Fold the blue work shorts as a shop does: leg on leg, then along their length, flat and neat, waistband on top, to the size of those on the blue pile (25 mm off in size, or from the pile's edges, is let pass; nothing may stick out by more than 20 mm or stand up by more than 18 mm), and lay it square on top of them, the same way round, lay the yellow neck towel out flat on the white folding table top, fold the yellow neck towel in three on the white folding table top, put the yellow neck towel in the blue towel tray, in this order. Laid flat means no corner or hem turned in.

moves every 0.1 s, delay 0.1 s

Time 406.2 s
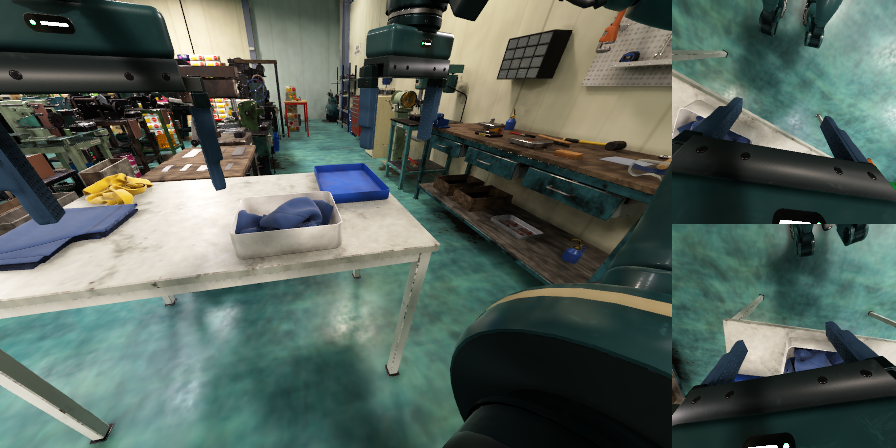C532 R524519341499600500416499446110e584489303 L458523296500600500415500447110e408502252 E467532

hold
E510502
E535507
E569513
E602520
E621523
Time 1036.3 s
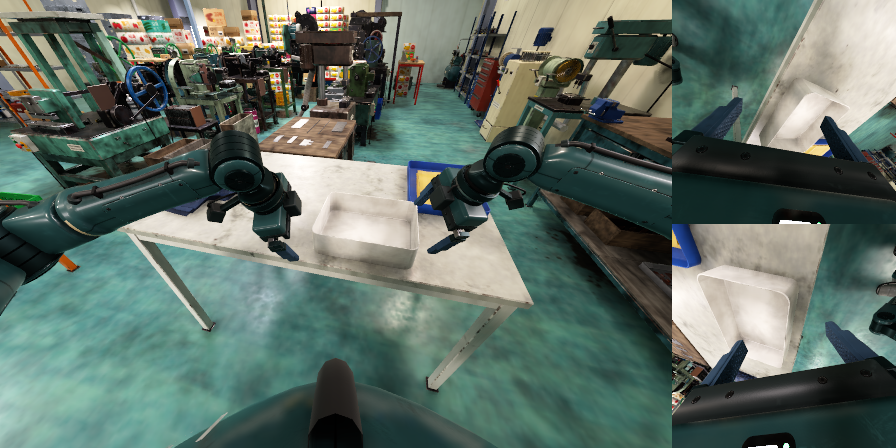C540 R550582346476591534508537407110e621542281 L478582341518591538494462592110e399549297 E500540

hold
hold
hold
hold
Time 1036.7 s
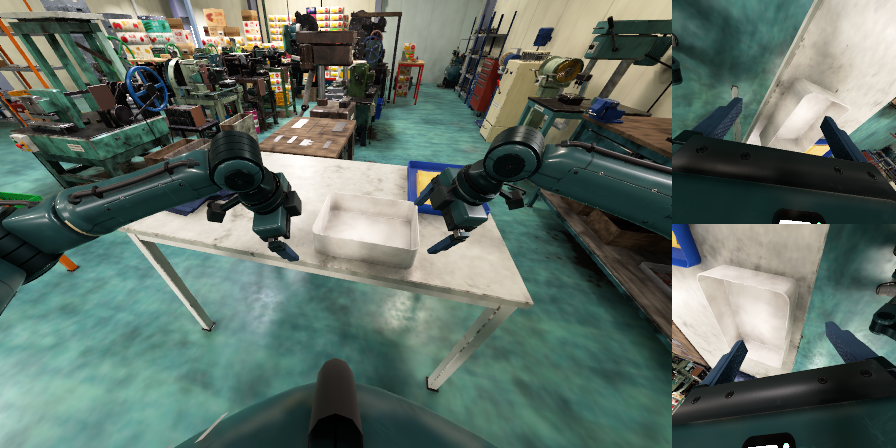C540 R550582346476591534508537407110e621542281 L478582341518591538494462592110e399549297 E500540

hold
hold
hold
hold
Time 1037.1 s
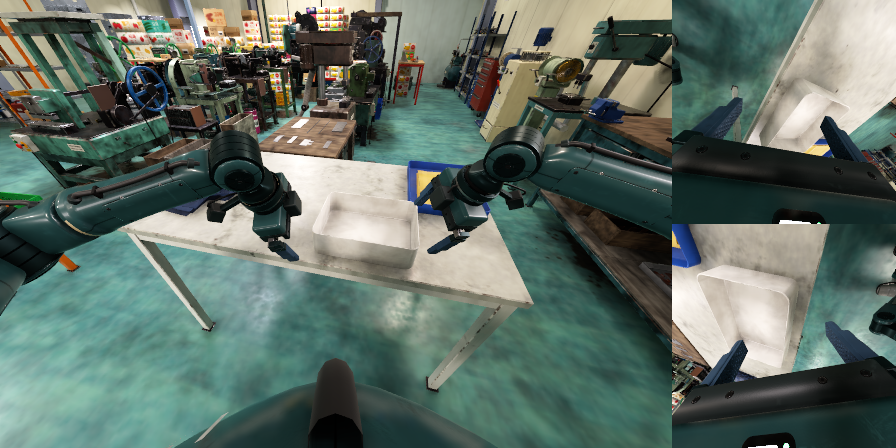C540 R550582346476591534508537407110e621542281 L478582341518591538494462592110e399549297 E500540

done
